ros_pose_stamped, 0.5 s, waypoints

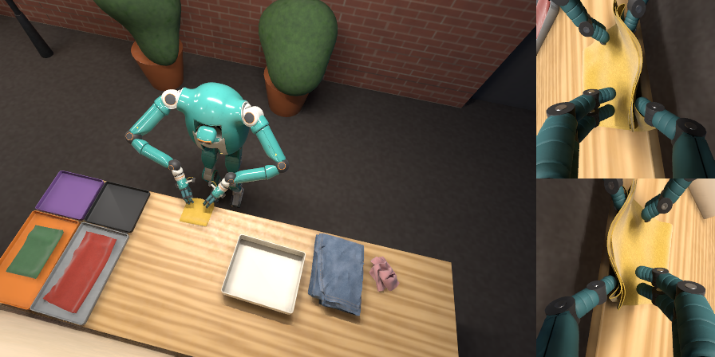R 460 -29 829, 52 50 -69, 72 17 67, 23, tips 0 -20 145, 12 20 146, -12 21 146. L 459 78 830, 53 -50 -69, -72 16 -67, 23, tips 0 20 145, 12 -19 147, -12 -20 146. Base. Camera 1102 514 2483, -48 -6 -87, -23 97 5
right_pose: {position: {x: 0.4604, y: -0.0293, z: 0.8295}, orientation: {x: 0.517, y: 0.760, z: 0.386, w: 0.083}}
right_gripper: {position: 0.0230}
right_thumb: {thumb_x: 0.0000, thumb_y: -0.0200, thumb_z: 0.1454}
right_index: {index_x: 0.0115, index_y: 0.0196, index_z: 0.1464}
right_middle: {middle_x: -0.0115, middle_y: 0.0205, middle_z: 0.1463}
left_pose: {position: {x: 0.4587, y: 0.0782, z: 0.8301}, orientation: {x: -0.519, y: 0.758, z: -0.386, w: 0.083}}
left_gripper: {position: 0.0230}
left_thumb: {thumb_x: 0.0000, thumb_y: 0.0202, thumb_z: 0.1454}
left_index: {index_x: 0.0115, index_y: -0.0195, index_z: 0.1466}
left_middle: {middle_x: -0.0115, middle_y: -0.0205, middle_z: 0.1462}
base: {forward: 0.0000, left: 0.0000, turn_left: 0.000}

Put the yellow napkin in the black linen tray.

right_pose: {position: {x: 0.4571, y: -0.0310, z: 0.8262}, orientation: {x: 0.516, y: 0.760, z: 0.386, w: 0.083}}
right_gripper: {position: 0.0066}
right_thumb: {thumb_x: 0.0000, thumb_y: -0.0105, thumb_z: 0.1454}
right_index: {index_x: 0.0115, index_y: 0.0110, index_z: 0.1464}
right_middle: {middle_x: -0.0115, middle_y: 0.0131, middle_z: 0.1463}
left_pose: {position: {x: 0.4547, y: 0.0784, z: 0.8266}, orientation: {x: -0.519, y: 0.758, z: -0.386, w: 0.083}}
left_gripper: {position: 0.0063}
left_thumb: {thumb_x: 0.0000, thumb_y: 0.0107, thumb_z: 0.1454}
left_index: {index_x: 0.0115, index_y: -0.0102, index_z: 0.1467}
left_middle: {middle_x: -0.0115, middle_y: -0.0130, middle_z: 0.1462}
base: {forward: 0.0001, left: 0.0000, turn_left: 0.000}
